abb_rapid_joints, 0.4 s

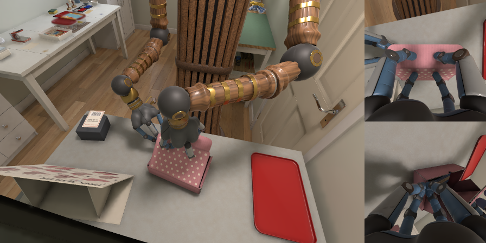R joints -1 -12 6 104 36 -82 -45, 499 -128 89, 21 55 -81, 73 46 50, 0, tips 0 -8 179, 9 1 180, 0 10 180, -9 0 180. L joints 20 45 -81 83 57 -103 3, 559 -7 190, -29 6 -96, -52 83 21, 68, tips 0 43 179, 43 0 179, 0 -44 179, -44 0 179. Torso joints 616. Base. Camera 948 48 751, -65 -11 -75, -20 98 3
T_ROB_R: MoveAbsJ [-1.2,-12.3,6.4,103.9,36.4,-82.3,-45.0], vmax, fine, tool0;
T_ROB_R: g_MoveTo 0.0;
T_ROB_R: Set_thumb [0.0,-8.2,178.7];
T_ROB_R: Set_index [9.1,1.0,179.9];
T_ROB_R: Set_middle [-0.4,9.6,180.4];
T_ROB_R: Set_ring [-9.4,0.5,179.9];
T_ROB_L: MoveAbsJ [20.0,44.9,-80.6,82.7,56.7,-103.1,3.5], vmax, fine, tool0;
T_ROB_L: g_MoveTo 68.2;
T_ROB_L: Set_thumb [0.0,43.4,179.2];
T_ROB_L: Set_index [43.5,-0.3,179.2];
T_ROB_L: Set_middle [-0.1,-44.3,179.3];
T_ROB_L: Set_ring [-44.1,0.2,179.4];
Set_torso [615.5];
Set_base [0.0,0.0,0.0];

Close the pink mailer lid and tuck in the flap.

T_ROB_R: MoveAbsJ [-0.8,-12.8,6.4,102.8,38.1,-80.1,-45.2], vmax, fine, tool0;
T_ROB_R: Set_thumb [0.0,22.1,156.7];
T_ROB_R: Set_index [-35.0,0.4,142.3];
T_ROB_R: Set_middle [-0.2,-35.6,142.5];
T_ROB_R: Set_ring [34.7,0.2,143.2];
T_ROB_L: MoveAbsJ [31.4,40.1,-90.2,98.2,40.4,-96.1,7.6], vmax, fine, tool0;
T_ROB_L: g_MoveTo 62.1;
T_ROB_L: Set_thumb [0.0,40.9,179.3];
T_ROB_L: Set_index [39.9,-0.3,179.0];
T_ROB_L: Set_middle [-0.1,-41.0,179.3];
T_ROB_L: Set_ring [-39.9,0.0,179.1];
Set_base [0.1,0.2,0.0];
